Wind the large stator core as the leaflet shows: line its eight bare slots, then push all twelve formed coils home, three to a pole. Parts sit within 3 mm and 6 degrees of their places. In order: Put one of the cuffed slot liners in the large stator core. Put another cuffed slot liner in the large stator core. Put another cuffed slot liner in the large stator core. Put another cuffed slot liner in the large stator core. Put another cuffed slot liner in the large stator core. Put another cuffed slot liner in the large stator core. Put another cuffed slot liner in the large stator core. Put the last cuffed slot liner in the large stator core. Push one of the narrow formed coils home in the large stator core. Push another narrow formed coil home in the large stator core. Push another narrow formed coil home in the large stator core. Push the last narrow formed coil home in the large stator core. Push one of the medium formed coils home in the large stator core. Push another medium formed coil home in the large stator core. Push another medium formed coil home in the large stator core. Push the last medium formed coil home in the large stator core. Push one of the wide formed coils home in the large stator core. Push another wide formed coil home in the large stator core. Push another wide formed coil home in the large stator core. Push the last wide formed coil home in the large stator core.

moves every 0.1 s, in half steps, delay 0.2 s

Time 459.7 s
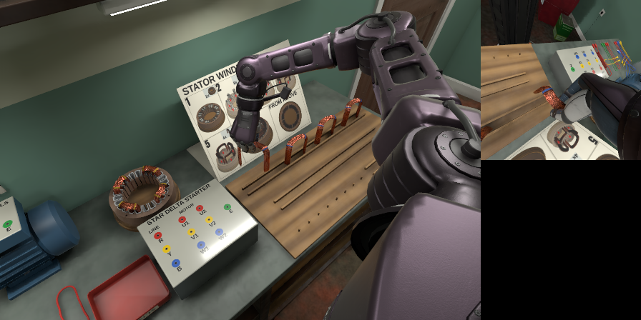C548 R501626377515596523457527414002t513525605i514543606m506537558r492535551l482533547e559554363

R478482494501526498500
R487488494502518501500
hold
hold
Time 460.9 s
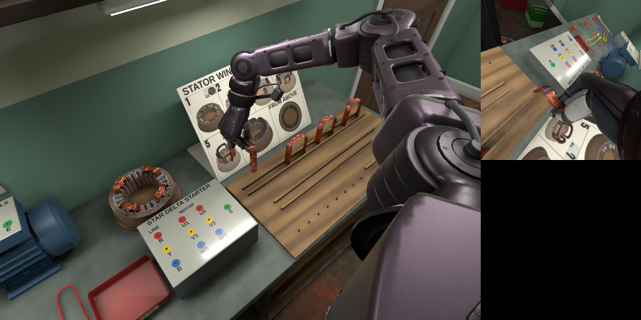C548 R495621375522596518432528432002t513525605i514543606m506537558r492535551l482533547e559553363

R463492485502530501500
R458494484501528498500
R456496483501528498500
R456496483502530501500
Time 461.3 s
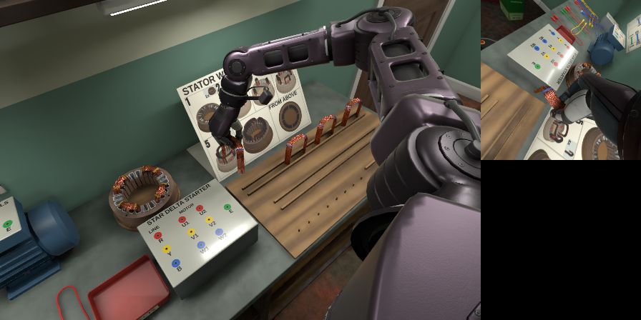C548 R489619373525596513419529449002t513525605i514543606m506537558r492535551l482533547e557552364

R456494483502530501500
R456494483502528501500
R456494483503528499500
R452496483503528499500
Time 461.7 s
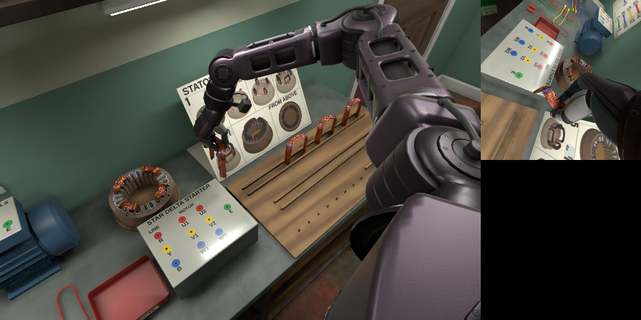C548 R480618370528596508410529467002t513525605i514543606m506537558r492535551l482533547e550551365

R447498484503530499500
R443500487501530498500
R438502486500530500500e431466494
R438500483502528501500
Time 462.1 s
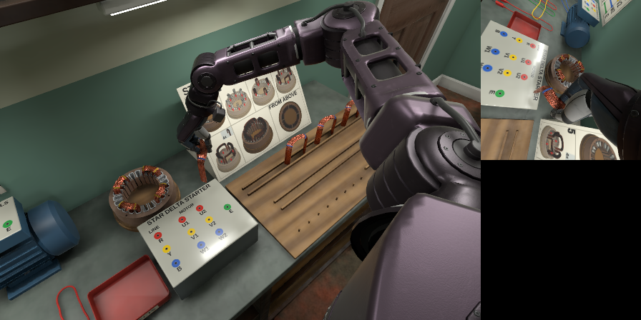C548 R470617367530595503406531487002t513525605i514543606m506537558r492535551l482533547e542550365

R438498483503528499500
R440506483503528499500
R439510484503526499500
R438520486504524498500
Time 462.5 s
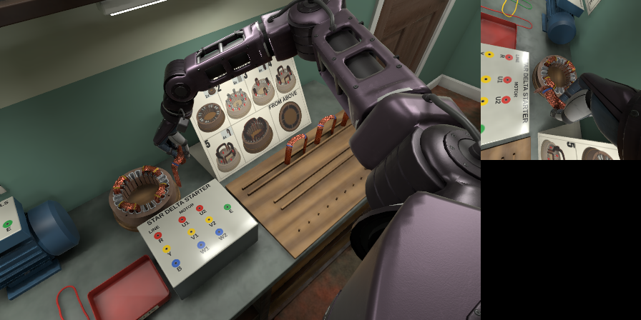C548 R457618364532595497405532508002t513525605i514543606m506537558r492535551l482533547e527545363

R438530486504522498500
R450536486505516499500
R465538488504512500500
R485536493
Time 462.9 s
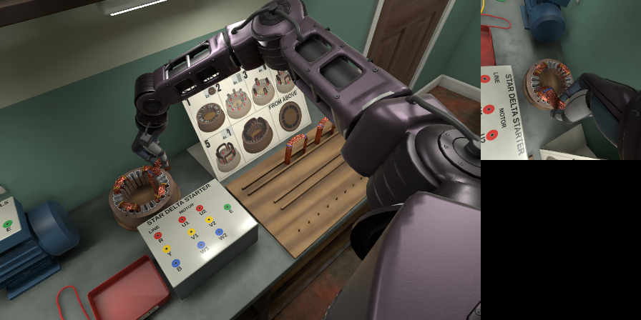C548 R446621361533594493409533524002t513525605i514543606m506537558r492535551l482533547e512547359

R498528496
R503516499
hold
hold
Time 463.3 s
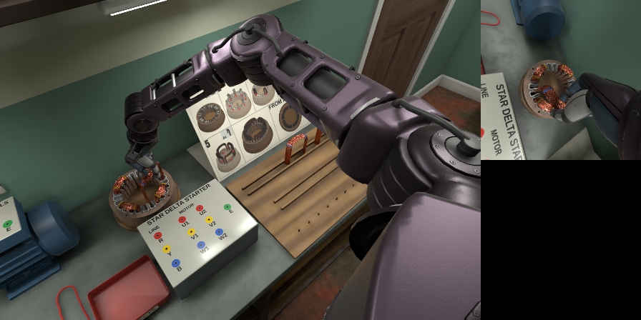C548 R439630360532594493411533531002t513525605i514543606m506537558r492535551l482533547e506551356

hold
hold
hold
hold
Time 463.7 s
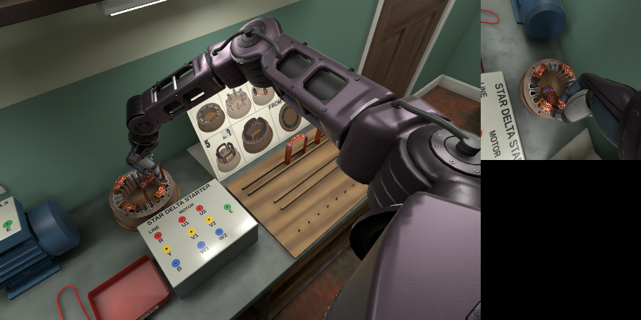C548 R439631360532594493411533531002t513525605i514543606m506537558r492535551l482533547e506552356

hold
hold
hold
hold
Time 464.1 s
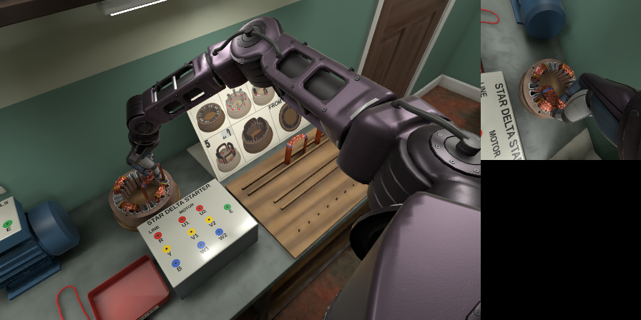C548 R439631360532594493411533531002t513525605i514543606m506537558r492535551l482533547e506552356

hold
R502500497501500498500
R505502496502498497500
R505502496
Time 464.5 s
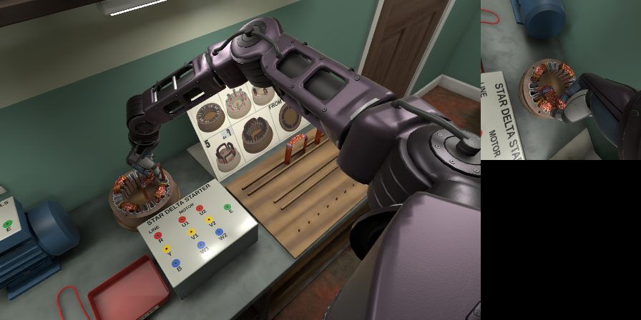C548 R439631360532594493411533531002t513525605i514543606m506537558r492535551l482533547e506552356

R503502495501498498500e502510501
R502504497
R501504498
R501500498500500500500
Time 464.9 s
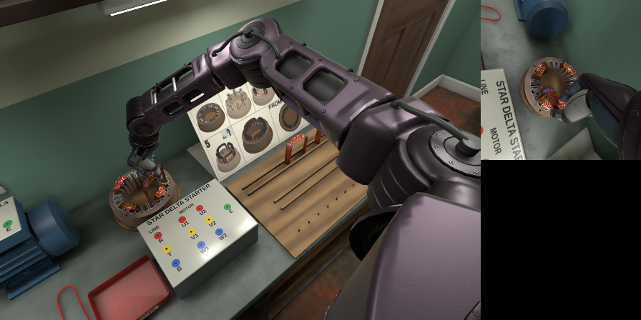C548 R440632360534594494411534530002t513525605i514543606m506537558r492535551l482533547e506553356

hold
hold
hold
hold
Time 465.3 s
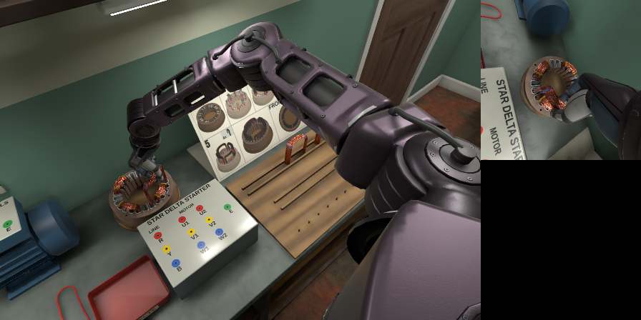C548 R440633360534594494411535530002t513525605i514543606m506537558r492535551l482533547e506554356

hold
hold
hold
hold
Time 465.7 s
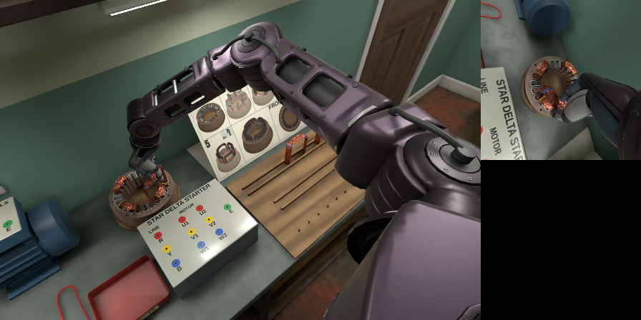C548 R440633360534594494411535530002t513525605i514543606m506537558r492535551l482533547e506554356

hold
R498496499
R497498501
hold
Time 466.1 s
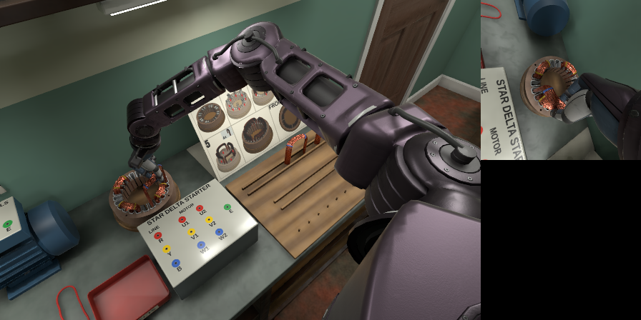C548 R440633360534594494411535530002t513525605i514543606m506537558r492535551l482533547e506554356

R499500497
hold
R499500497
hold
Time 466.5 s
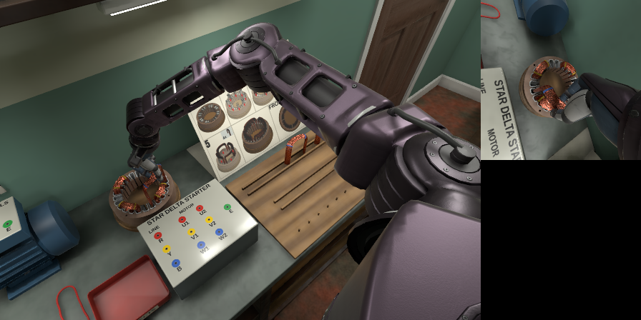C548 R440633360534594494411535530002t513525605i514543606m506537558r492535551l482533547e506554356

R501500498
hold
R501502498
R502504497
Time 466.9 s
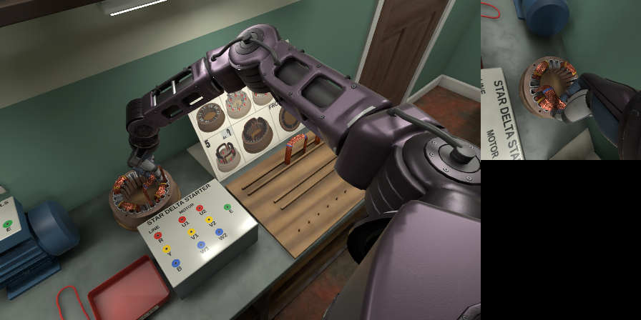C548 R440633360534594494411535530002t513525605i514543606m506537558r492535551l482533547e505554356

R502504497
R502504497
R501506498
R499504497
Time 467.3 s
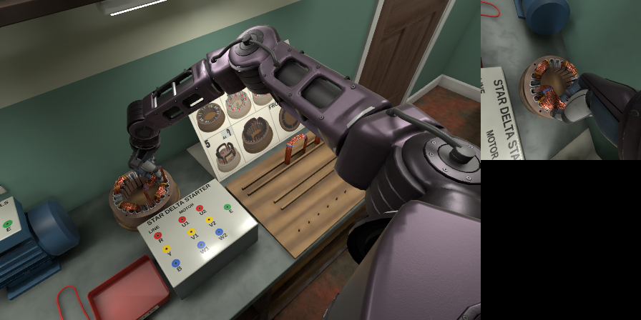C548 R440634360534594494411535530002t513525605i514543606m506537558r492535551l482533547e505555356

R500500496503500499500
hold
hold
hold
